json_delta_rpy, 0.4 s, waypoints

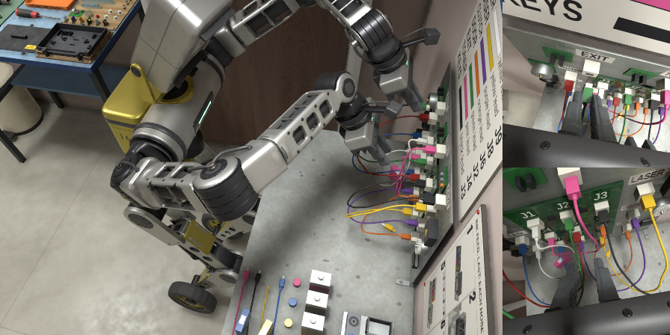R 536 -9 222, 57 4 -82, 7 -100 0, 23. L 577 105 278, 58 4 -81, 7 -100 0, 12. Base. Camera 491 -594 939, -25 54 -81, 94 32 -8

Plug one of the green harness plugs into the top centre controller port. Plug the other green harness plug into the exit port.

{"right": {"position": {"x": 0.3, "y": 0.3, "z": -0.1}, "rotation": {"roll": 0.0, "pitch": 0.1, "yaw": 0.0}}, "left": {"position": {"x": 7.2, "y": 1.5, "z": -0.2}, "rotation": {"roll": -0.1, "pitch": -0.1, "yaw": -0.1}, "grip": 0.00}}
